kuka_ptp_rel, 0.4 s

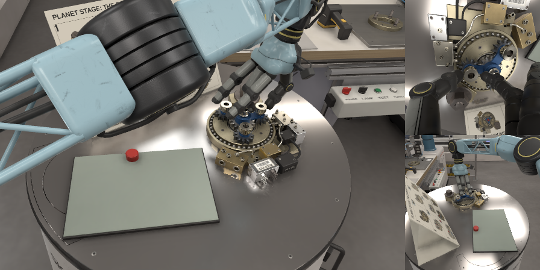R joints -26 73 49 37 -42 90 -152, 745 570 78, -15 -6 -99, -90 -40 16, 34, tips 0 -30 175, 30 115 165, 0 27 178, -30 118 163. Torso joints 624. Base. Camera 508 -99 584, 10 73 -67, 99 -8 7

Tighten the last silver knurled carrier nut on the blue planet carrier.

PTP_REL {A1 0.29, A2 -0.11, A3 -0.20, A4 0.32, A5 0.63, A6 -0.29, A7 2.66}
GRIP(25.9)
SET_thumb({thumb_x 0.0, thumb_y 3.2, thumb_z 0.4})
SET_index({index_x 0.0, index_y 5.3, index_z -3.9})
SET_middle({middle_x 0.0, middle_y -5.2, middle_z -0.4})
SET_ring({ring_x 0.0, ring_y 6.6, ring_z -5.7})
